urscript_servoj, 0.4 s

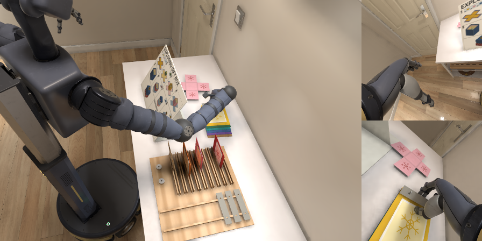R joints 47 32 -26 54 70 -68 -53, 661 -316 42, 1 1 -100, 67 74 1, 33, tips 15 23 124, 24 71 125, 6 70 125, -10 40 65, -21 39 58. L joints 61 124 -41 142 101 -58 30, 317 374 342, 0 0 -100, -100 0 0, 96, tips 15 12 123, 21 -106 124, 4 -106 125, -13 -107 122, -28 -104 102. Torso joints 720. Base. Camera -168 -729 1002, 50 38 -78, 66 -75 6
servoj([0.8124, 0.5513, -0.4621, 0.9363, 1.2148, -1.1911, -0.9313]) # right
rq_move(168) # right
set_thumb([0.015, 0.023, 0.124]) # right
set_index([0.024, 0.071, 0.125]) # right
set_middle([0.006, 0.070, 0.125]) # right
set_ring([-0.010, 0.040, 0.065]) # right
set_little([-0.021, 0.039, 0.058]) # right
servoj([1.0581, 2.1691, -0.7085, 2.4786, 1.7703, -1.0210, 0.5226]) # left
rq_move(0) # left
set_thumb([0.015, 0.012, 0.123]) # left
set_index([0.021, -0.106, 0.124]) # left
set_middle([0.004, -0.106, 0.125]) # left
set_ring([-0.013, -0.107, 0.122]) # left
set_little([-0.028, -0.104, 0.102]) # left
set_torso([0.720])
set_base([0.000, 0.000, 0.0000])

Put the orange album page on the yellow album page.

servoj([0.8214, 0.5704, -0.4591, 0.9860, 1.2125, -1.2247, -0.8899]) # right
set_thumb([0.015, 0.023, 0.125]) # right
set_index([0.024, 0.070, 0.125]) # right
set_middle([0.006, 0.071, 0.125]) # right
set_little([-0.021, 0.039, 0.059]) # right
set_base([0.000, 0.000, 0.0004])
